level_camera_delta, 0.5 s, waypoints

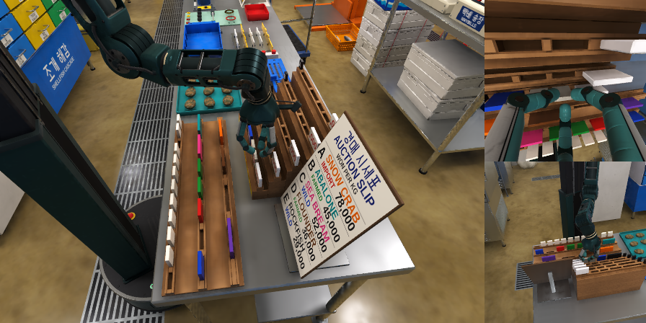R 30 504 488, -2 98 -21, -40 -20 -89, 19, tips 0 -19 151, 16 9 151, -14 8 151. Base. Camera 1411, -2 75 66, 100 3 0

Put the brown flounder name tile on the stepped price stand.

R429501520519499498507t500496501i503502501m495503502 B500500499
